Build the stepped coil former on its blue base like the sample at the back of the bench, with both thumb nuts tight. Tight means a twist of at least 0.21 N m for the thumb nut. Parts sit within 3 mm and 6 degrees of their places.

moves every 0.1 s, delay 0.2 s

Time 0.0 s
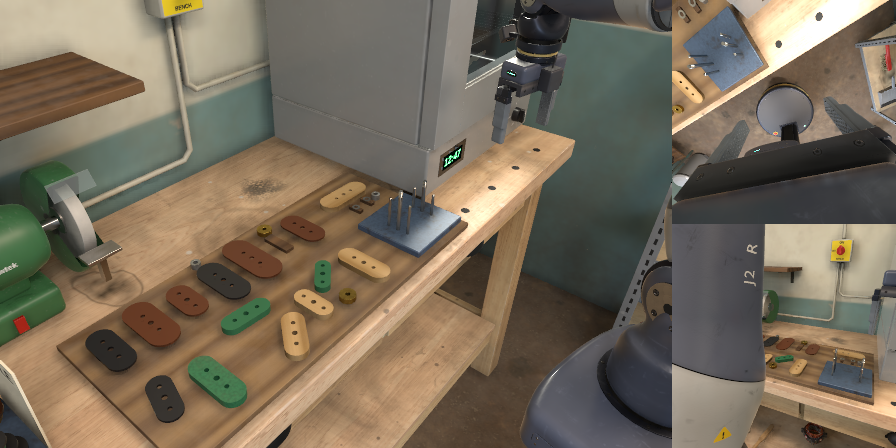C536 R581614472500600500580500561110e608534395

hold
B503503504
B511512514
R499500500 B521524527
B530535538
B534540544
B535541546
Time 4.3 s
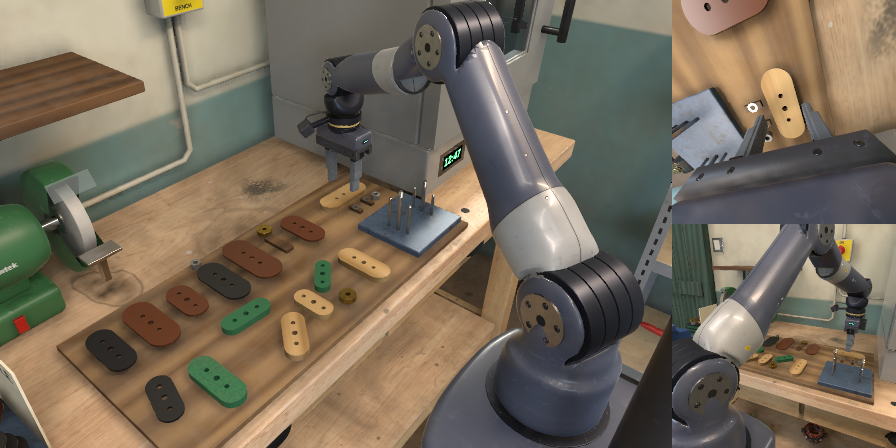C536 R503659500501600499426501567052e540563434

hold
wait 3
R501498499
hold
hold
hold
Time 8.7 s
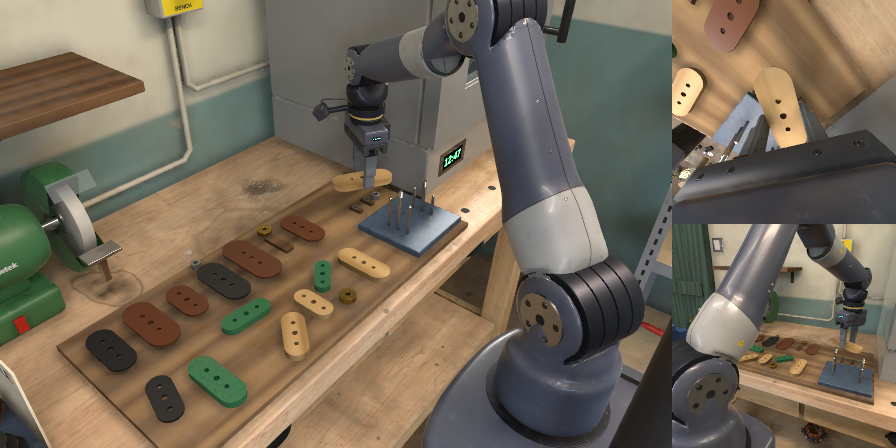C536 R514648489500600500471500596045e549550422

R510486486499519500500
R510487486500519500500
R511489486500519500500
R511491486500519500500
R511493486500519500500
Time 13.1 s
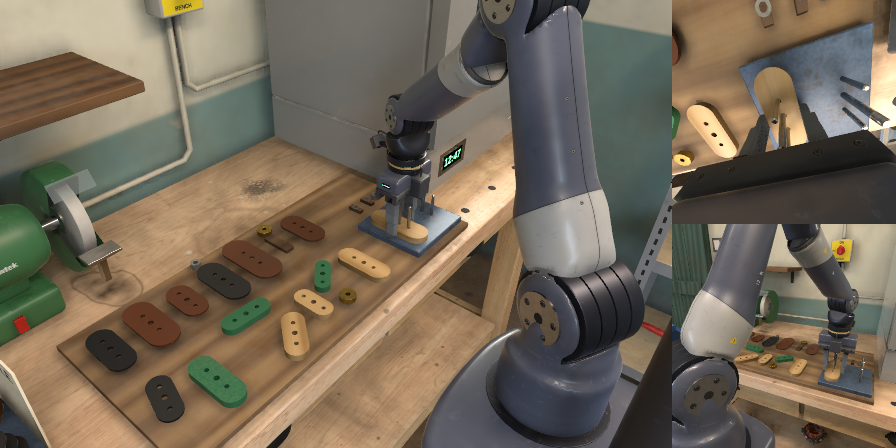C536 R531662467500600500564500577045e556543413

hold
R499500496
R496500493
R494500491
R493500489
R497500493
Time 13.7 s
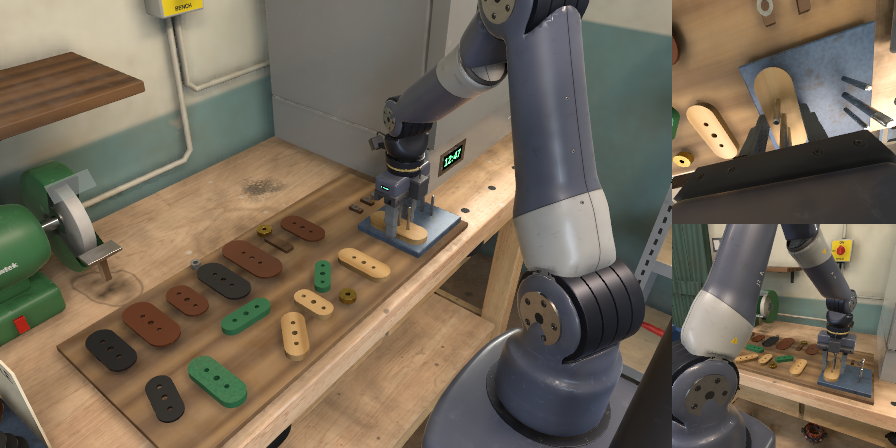C536 R530662467501600501564499577045e555543413

R501500499499500500514
R502499501499500500510
hold
hold
hold
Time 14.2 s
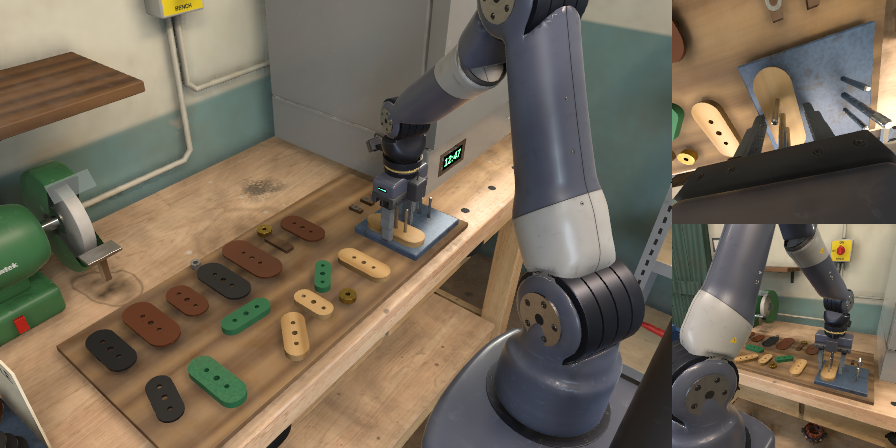C536 R529662465500600500564500577055e555543412

hold
hold
hold
R500501500
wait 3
R501493499
R501484498
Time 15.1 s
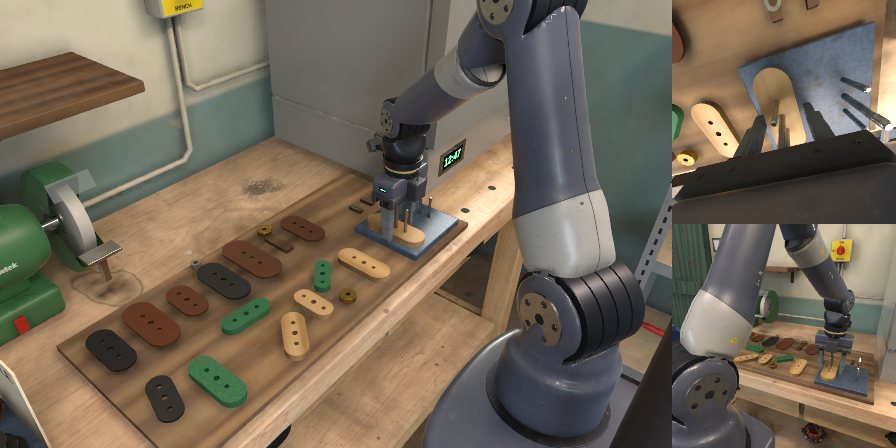C536 R529663465500600500564500577055e555543413

R499471497
R497461496
R497457495
R497461494
R491473488
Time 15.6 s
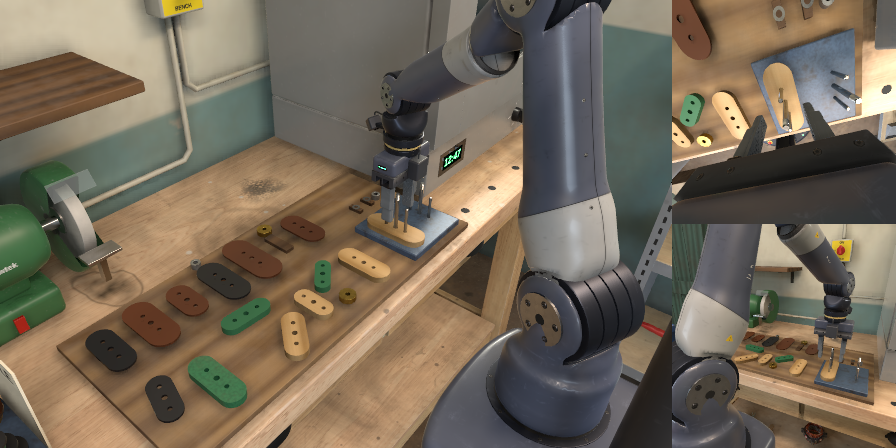C536 R528649464500600500564500577055e558539405

R483485479500500500496
R475496469
R469503462
R467508459
R467510459
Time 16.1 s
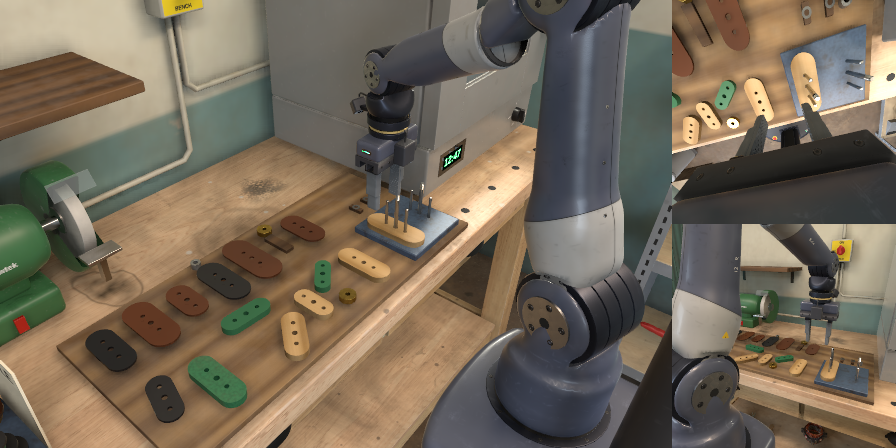C536 R519639453500600500564499577051e560535395

R467511457
R467511455
R466510457
R465510459
R464510458
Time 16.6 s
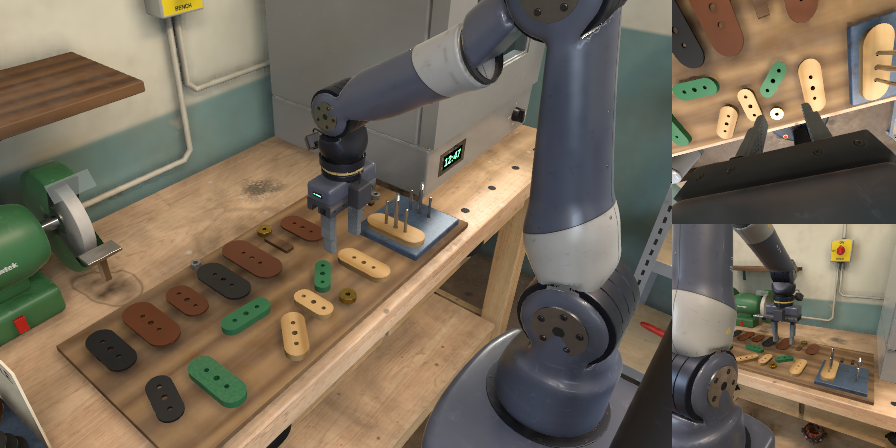C536 R501644429501600500564499577051e555535388

R466510458
R467510458
R466510458
R466509458
R467509459
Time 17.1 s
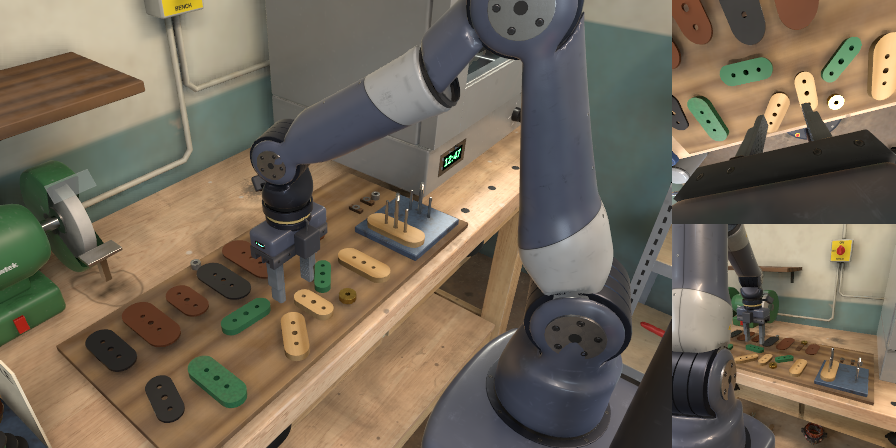C536 R482650406501600500564499577051e545537385

R467510459
R467512459
R472512465
R478512472
R488511484
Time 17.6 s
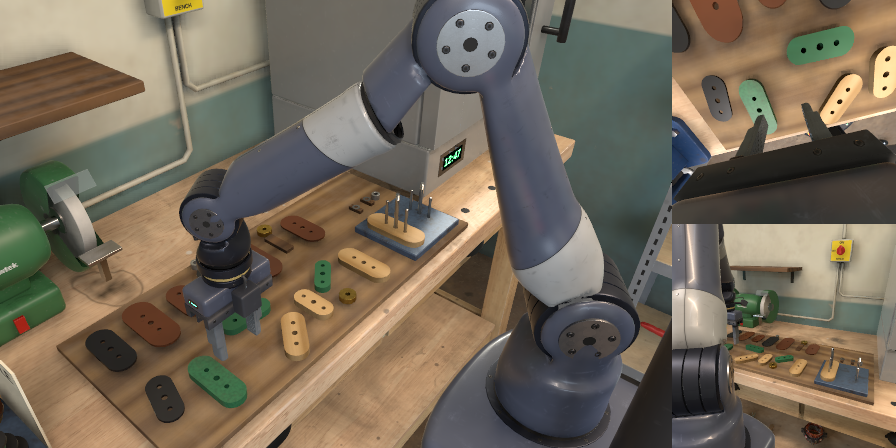C536 R464656384501600500564499577051e531542378

R495510494
R499505499
hold
R501500501
hold
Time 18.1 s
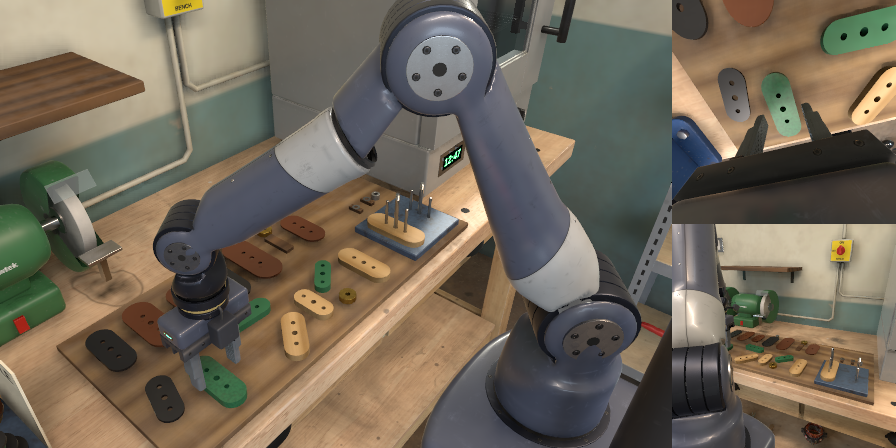C536 R459661378501600500564500577051e523547375

hold
R501499500
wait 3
R502499501
hold
R501499501
hold
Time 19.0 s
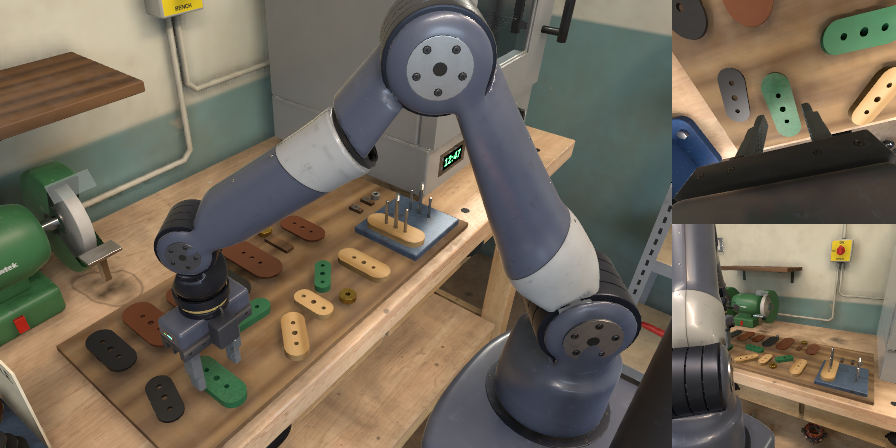C536 R459661378500600500564500577051e523547375

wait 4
R501506500
R501512500
R501512501
R501508501
R501504501
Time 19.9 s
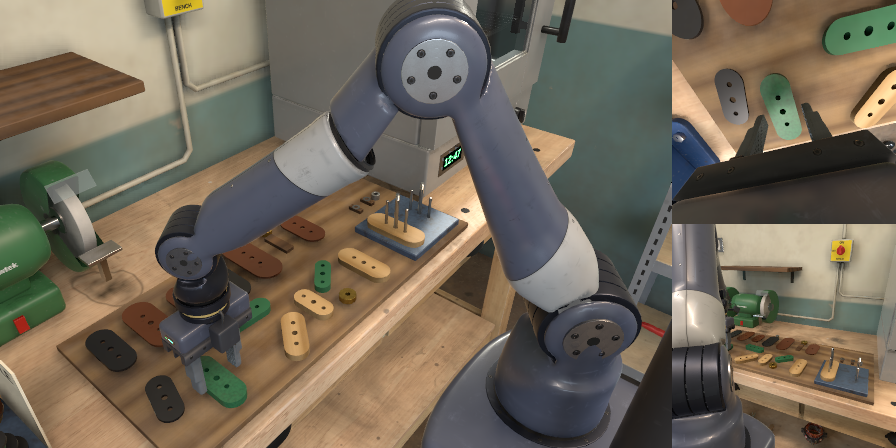C536 R459663378500600500564500577051e522548375

hold
hold
R501499500500500500460
R501499500500500500460
R501500500500500500460
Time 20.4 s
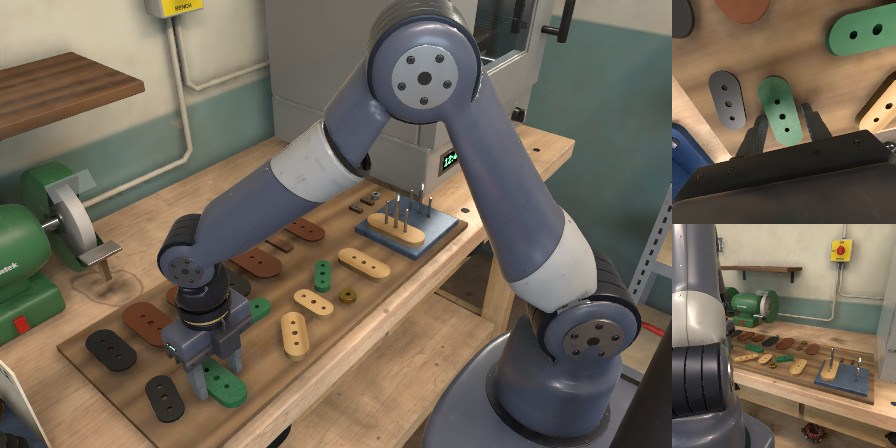C536 R459666378500600500564500577051e520549376

R501500501500500500460
hold
hold
R502493501
R503487503
R508484510
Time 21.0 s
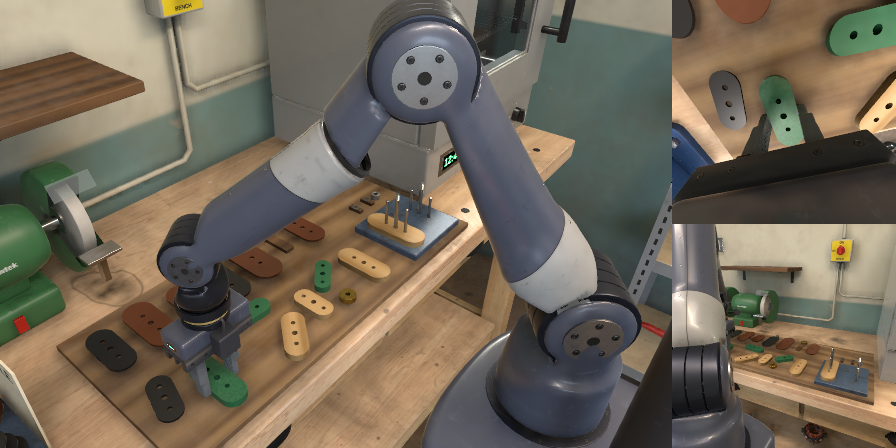C536 R459666378500600500564500577039e520549375

R514483518
R523484528
R530486536
R535487541
R536488542
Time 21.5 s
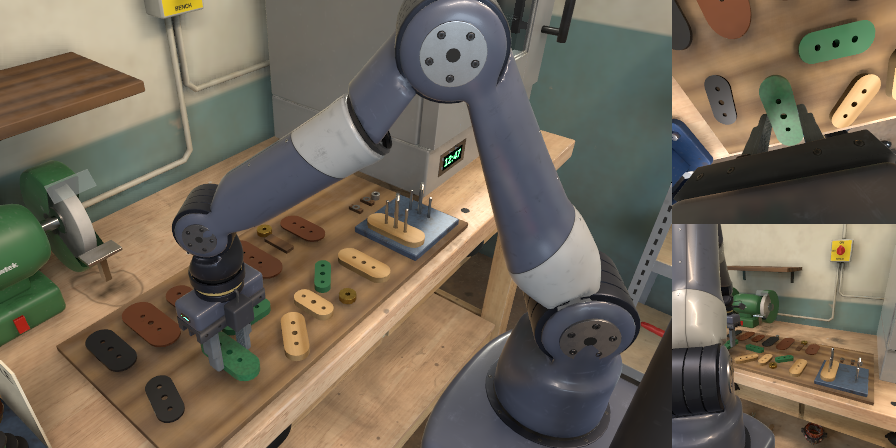C536 R465658386500600500564500577039e528544378

R534488541
R534488543
R534488543
R534489543
R533489542
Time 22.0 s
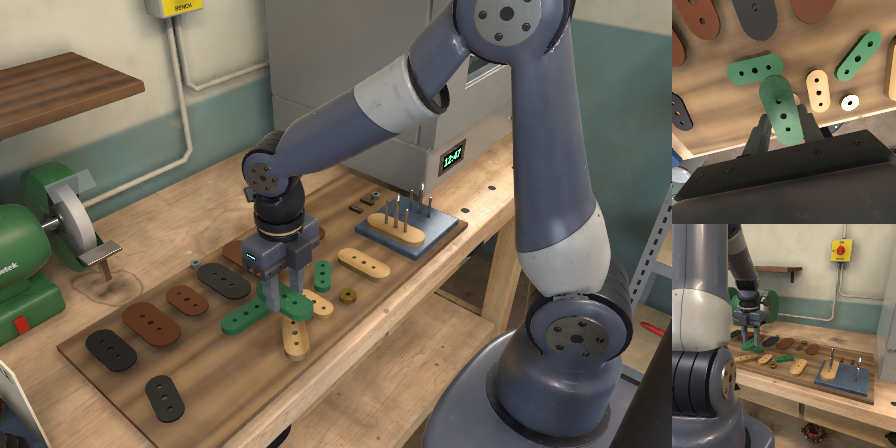C536 R483652408500600499564500577039e543538385

R535488542
R535488542
R534489541
R533489541
R533489542
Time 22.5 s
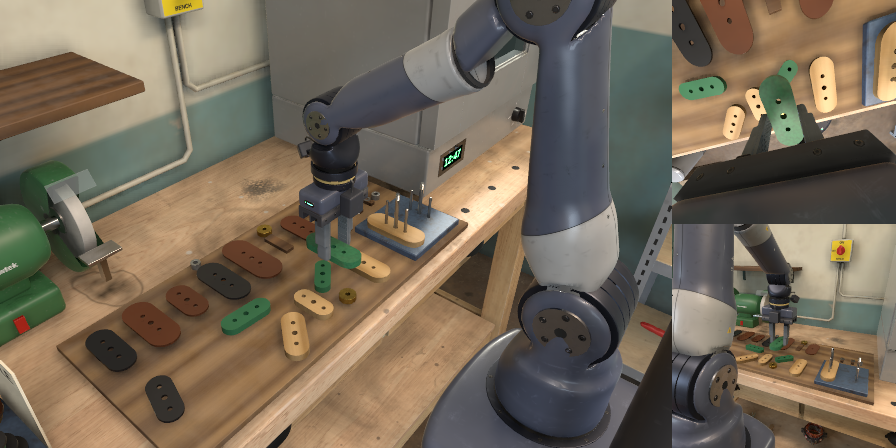C536 R501646431500600499564500577039e554535389

R534488543
R534489543
R534492543
R534495544
R534499544
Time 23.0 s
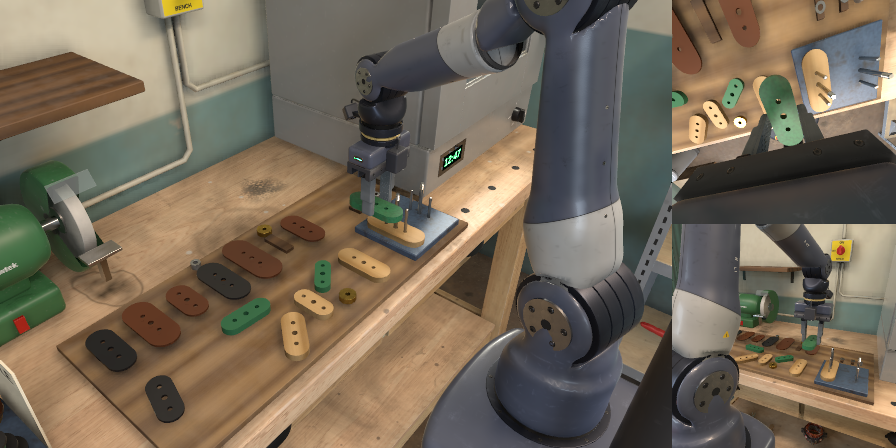C536 R519640454500600500564500577039e559535395

R534502541
R531505536
R525507529
R516507519
R509505512
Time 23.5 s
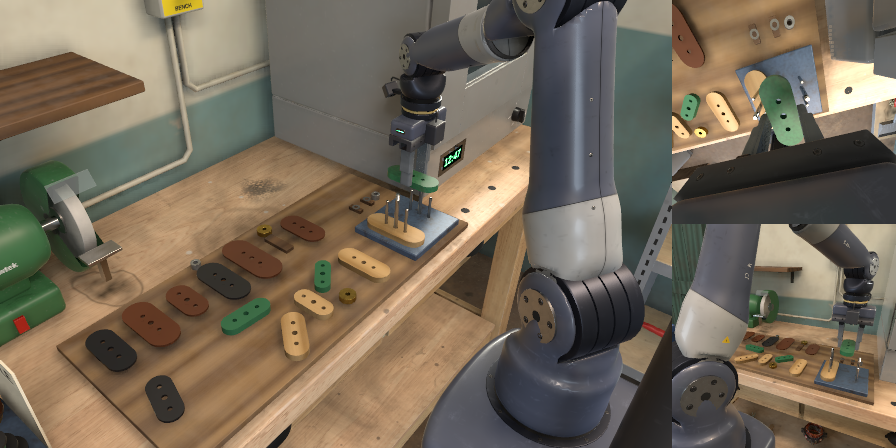C536 R537640476500600499564500577039e562539407

R504504506
R502503501
hold
R500501499
hold
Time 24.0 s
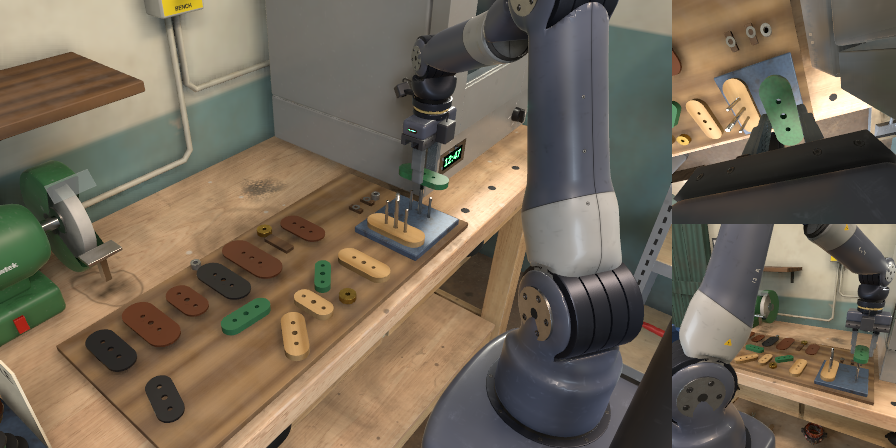C536 R542643482500600500564500577039e563541412

R500500500
hold
hold
hold
hold
R500500499
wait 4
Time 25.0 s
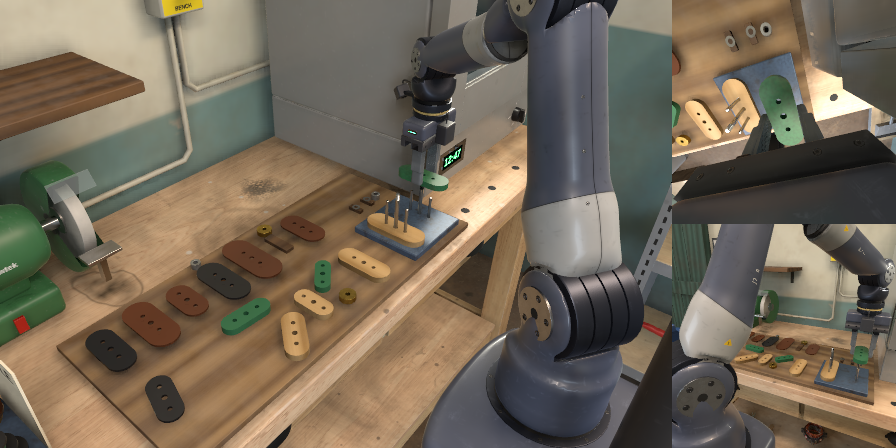C536 R542643482501600500564500577039e562541412

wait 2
R500501498
R501502498
R501503499500499501500
R501503500
R500504500500500500500
R500504500
hold
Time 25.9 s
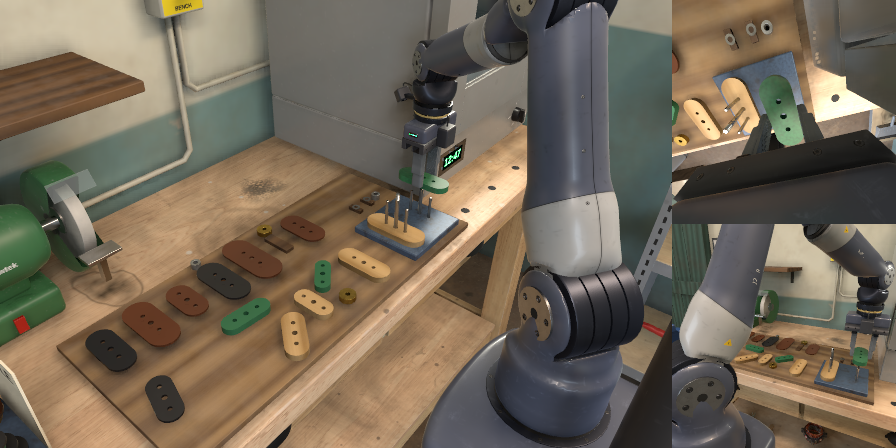C536 R542644481500600500563500578039e563541412

hold
hold
R500503499
R500508499
R500512500
R501515500
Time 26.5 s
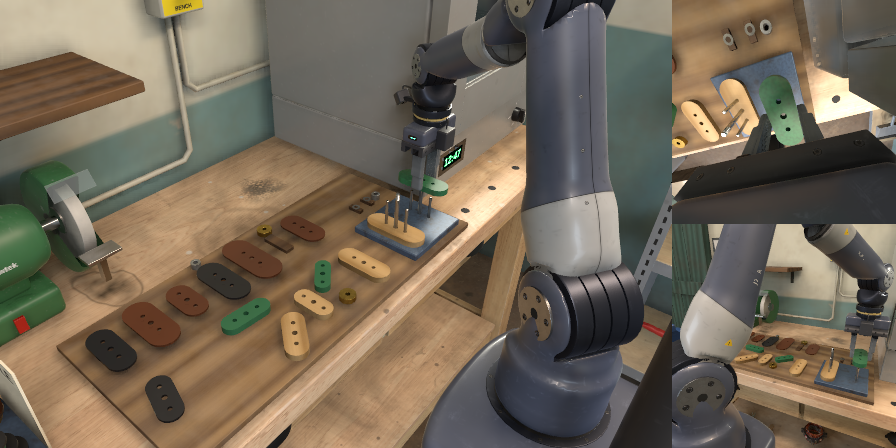C536 R542646481500600500563500577039e562541413

R501518499
R501520499
R501521499
R501520499
R500515499
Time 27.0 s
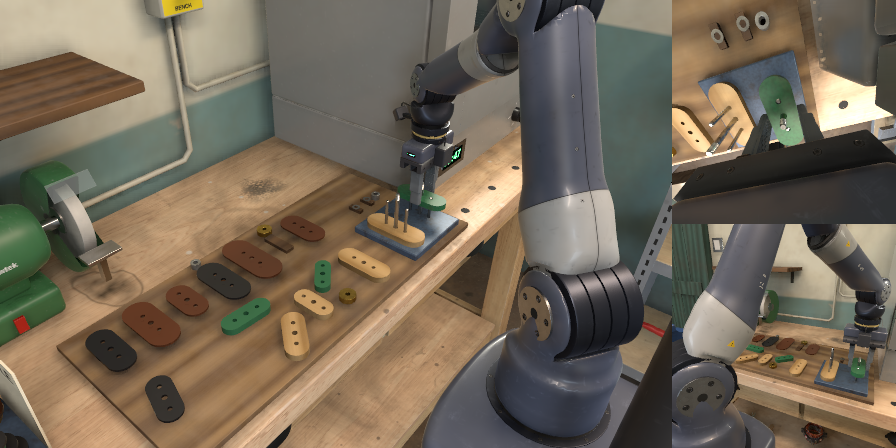C536 R542655481500600500563500577039e561544417

R500509499500500500515
R501504499500500500509
hold
hold
R500499500
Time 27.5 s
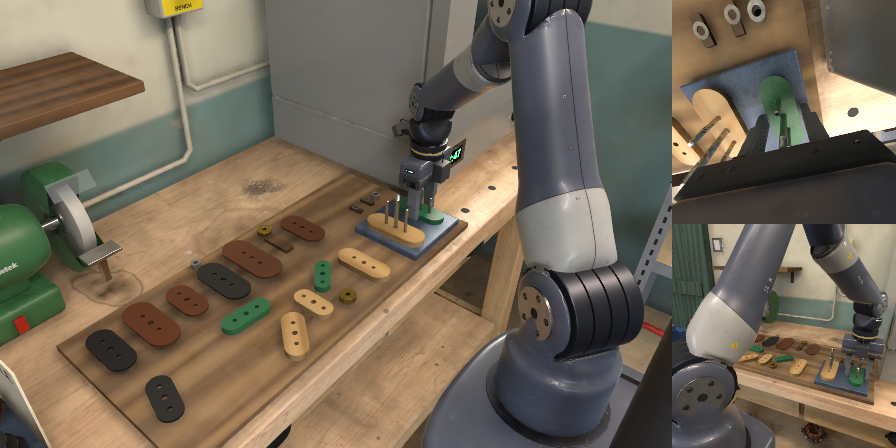C536 R542662481500600500563500577048e560546421

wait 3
R500493499
R499484499500500500511
R498471499
R496462497
R491456494
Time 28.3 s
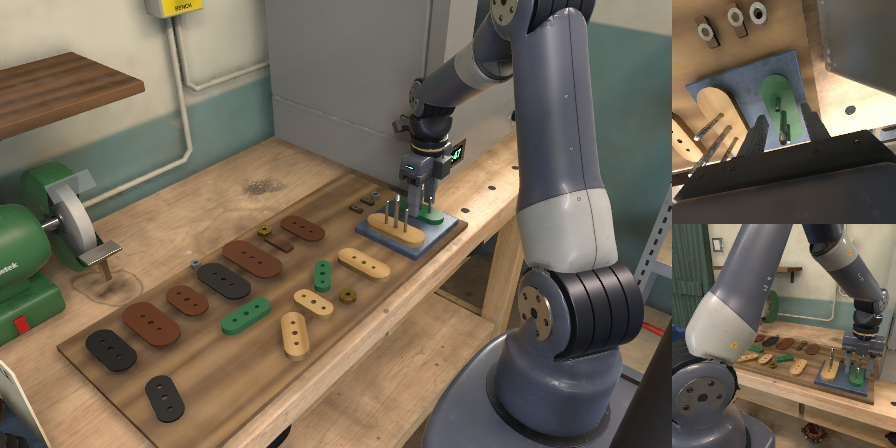C536 R542659481500600500563500577053e560545419

R485458492
R475471486
R466487481
R460499477
R458506476
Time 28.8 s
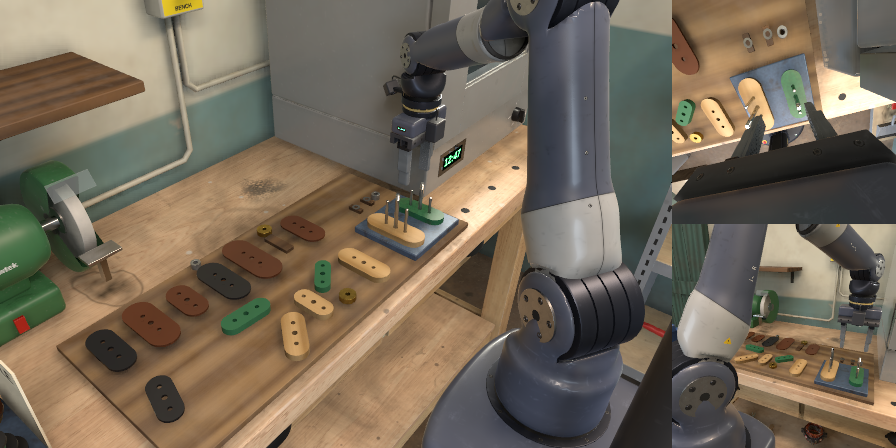C536 R535639477500600500563500577059e561539408

R455510474
R453512473
R455512473
R454513472
R454512473
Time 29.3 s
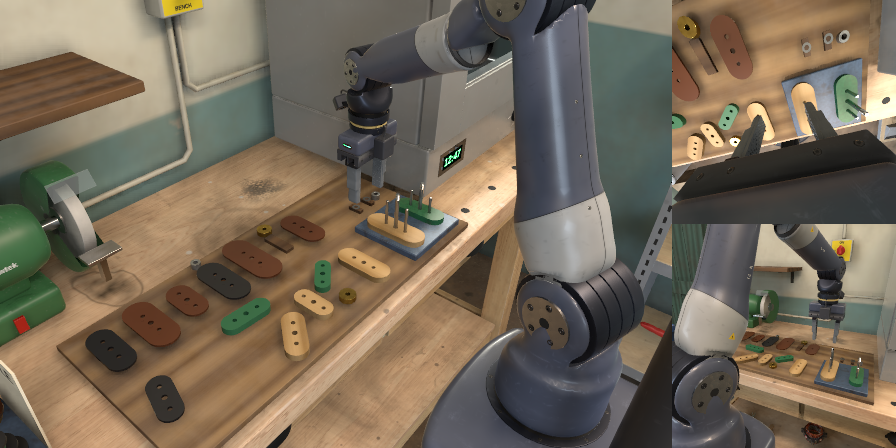C536 R511642464501600500563500577059e552540404

R454511474
R455511475
R455511474
R455510475
R455510475
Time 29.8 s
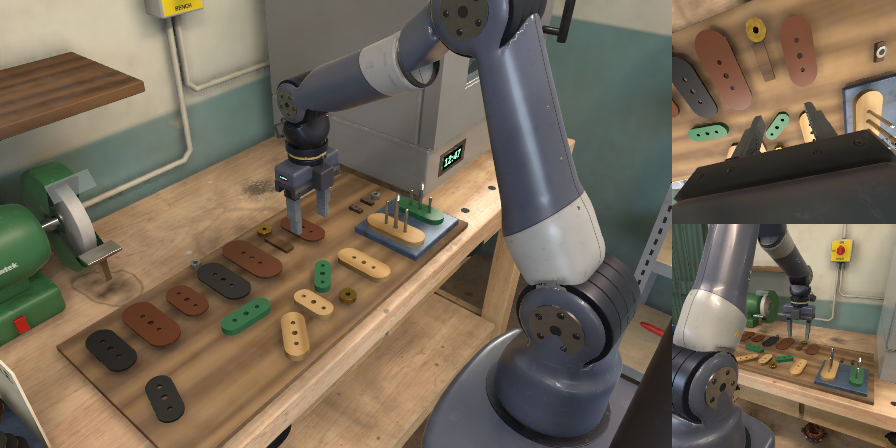C536 R486649449501600500563500577059e539544403

R455511474
R457512474
R463512478500501501500
R471510484
R482510491
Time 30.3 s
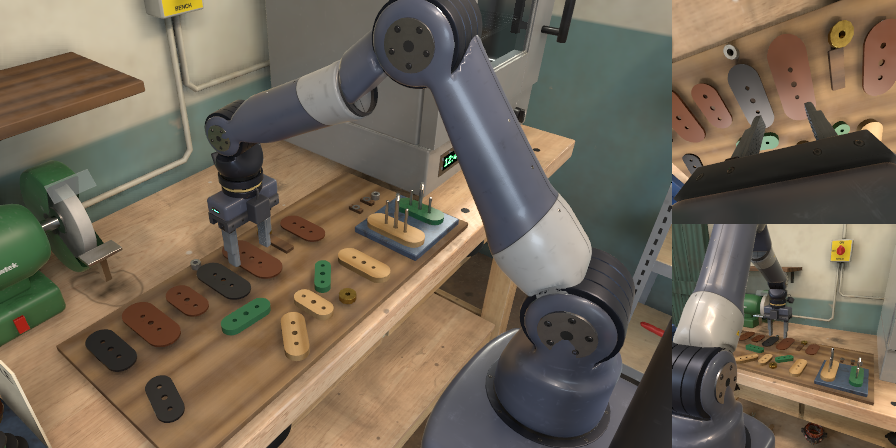C536 R461655435501600500563500577059e524551401

R493510496
R499505499
hold
hold
hold
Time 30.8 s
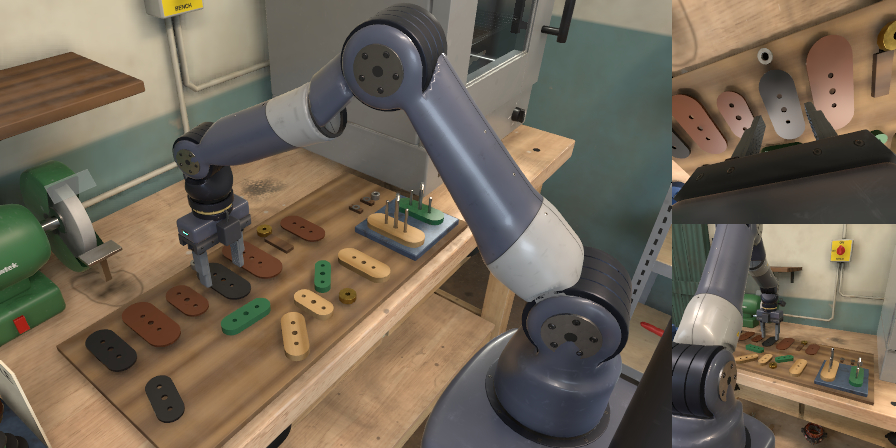C536 R452661430500600500564500577059e517557400

hold
R502499500
R502499501
R502499501
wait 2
R500506500500499500500
R500512500
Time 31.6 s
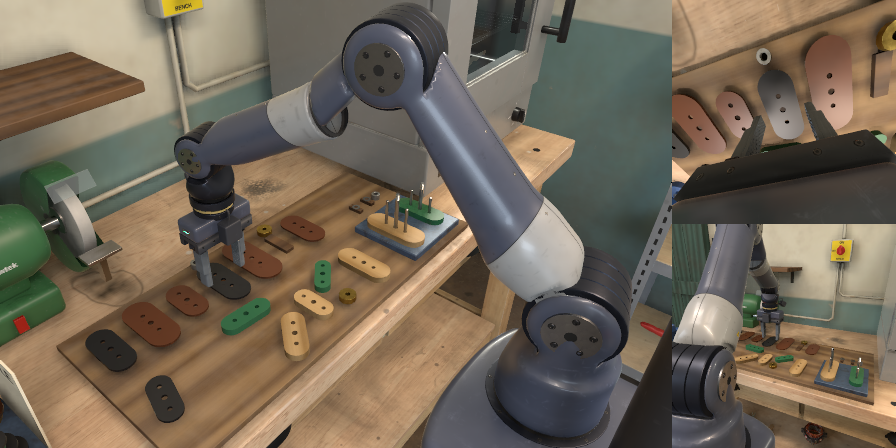C536 R452661431500600500564500577059e517556400

R500512500
R500508499
hold
R501500500
R501499501500500500460
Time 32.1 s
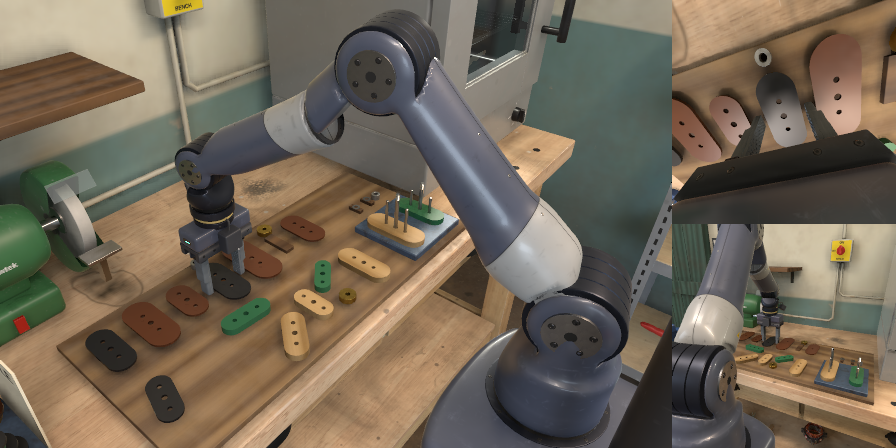C536 R452665431500600500563500577059e515559401

R501499500500500500460
R501499500500500500460
R501499500500500500460
R501499500500500500490
R502499500500500500490
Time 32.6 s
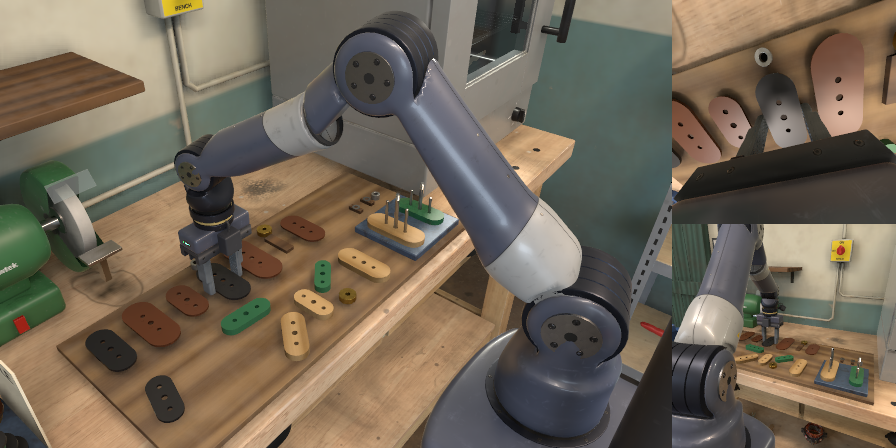C536 R452666431500600500563500577050e515559401

R502499500500500500490
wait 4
R501493500
R503486501
R510482505
R519482510
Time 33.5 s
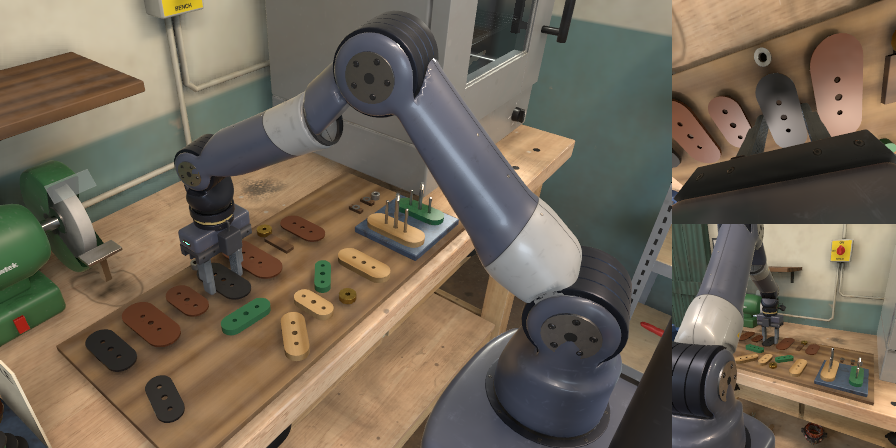C536 R452665431501600500563500577049e515558401

R530482517
R539484522
R544486525
R546486526
R547486525
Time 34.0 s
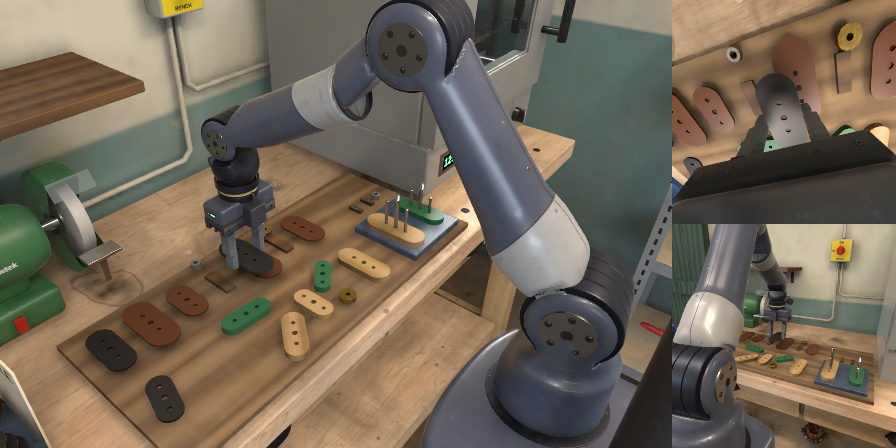C536 R464656438500600500563500577049e525551402

R547487524
R546487524
R545486524
R544485523
R545484523
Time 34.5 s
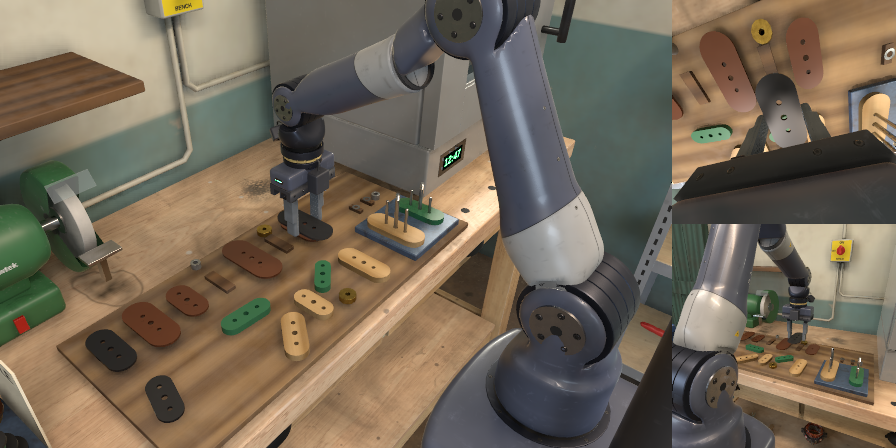C536 R489649452500600500563500577049e541543404

R546484524
R547485525
R547490526
R546495525
R546498525
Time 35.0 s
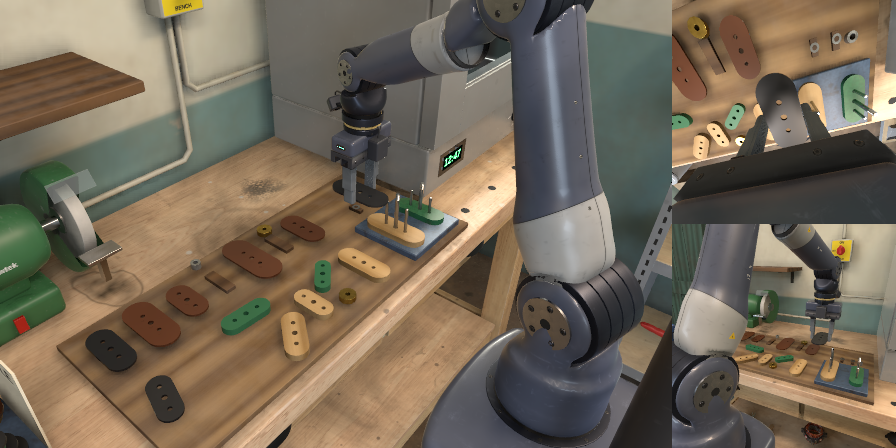C536 R513641465500600500563500577049e554539404

R544501524
R538506521
R530510517
R520509511
R512506506
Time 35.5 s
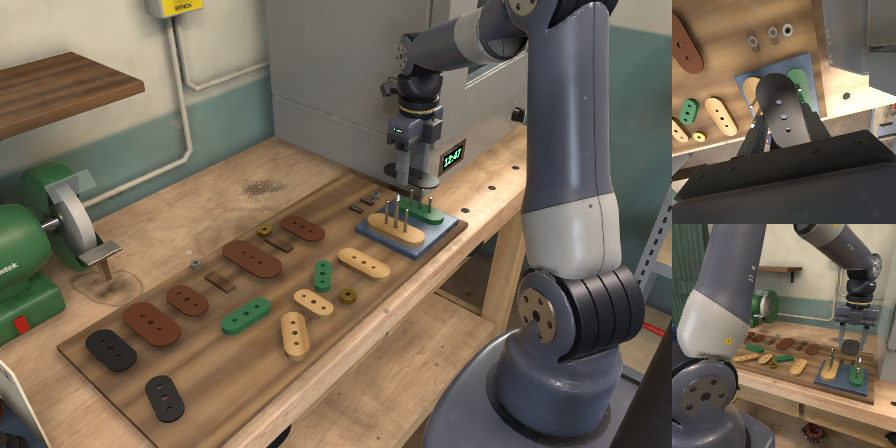C536 R537641478500600499563501577049e561540409

R505504503
R501504501
R500503500
R500502500
hold
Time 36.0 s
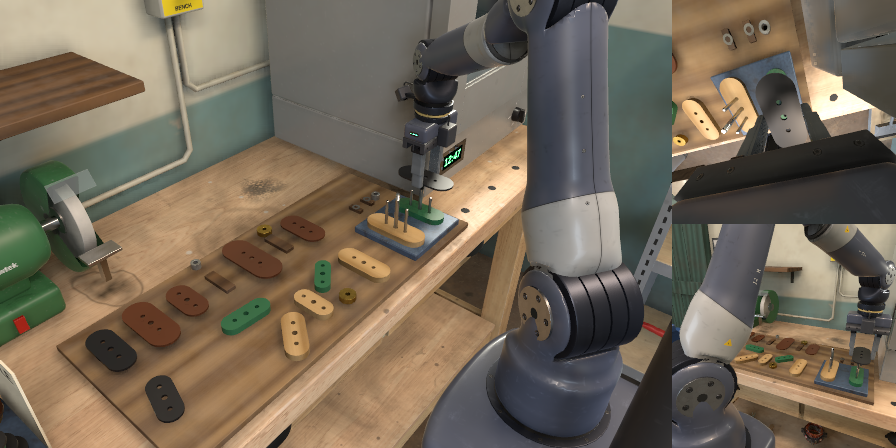C536 R543644482500600500563500577049e563541412

hold
R500499499
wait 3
R500500499
R499500499
R499500499
hold
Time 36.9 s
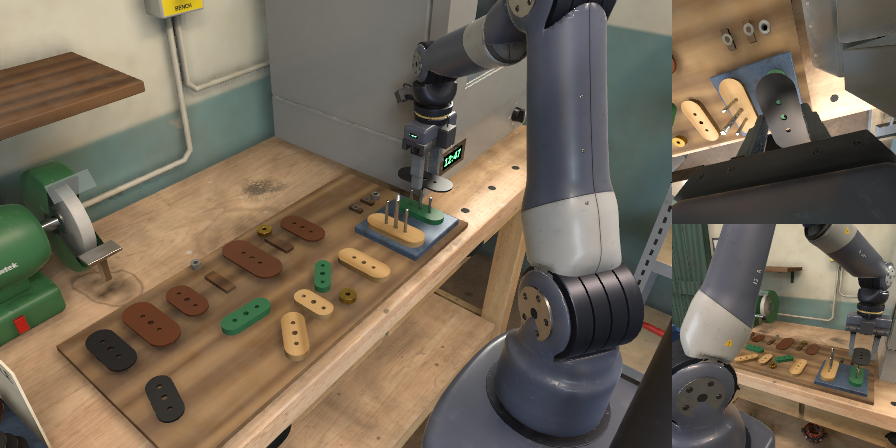C536 R543645482500600500563500577049e562541413

hold
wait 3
R500501500
R499502500
R499503500
R500503500
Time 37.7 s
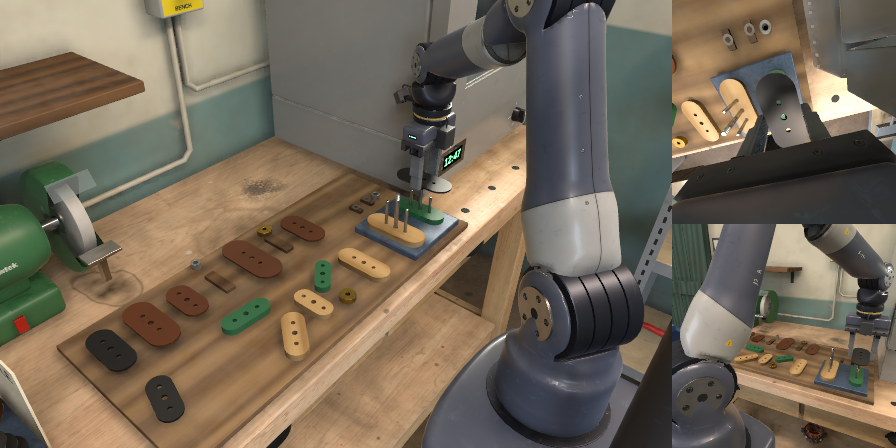C536 R542645482500600500563500577049e562541413

R500504500
R500504500
hold
R500500499
hold
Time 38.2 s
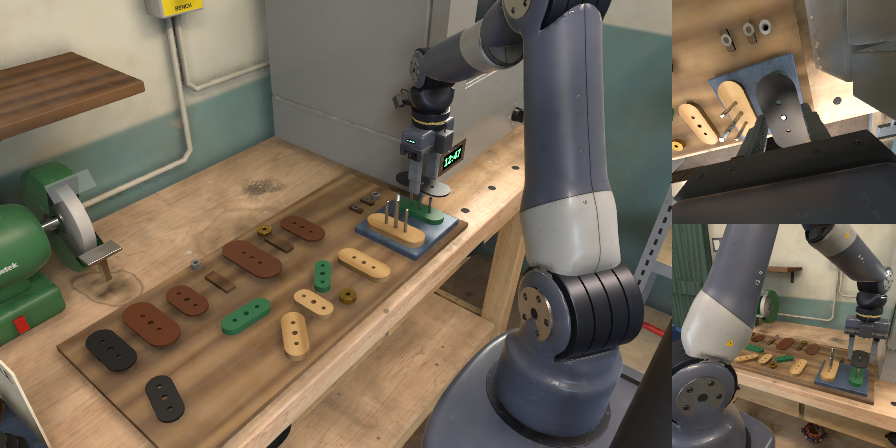C536 R542648482500600500563500577049e562542414

hold
R501504500
R501510500
R500515499
R500518499
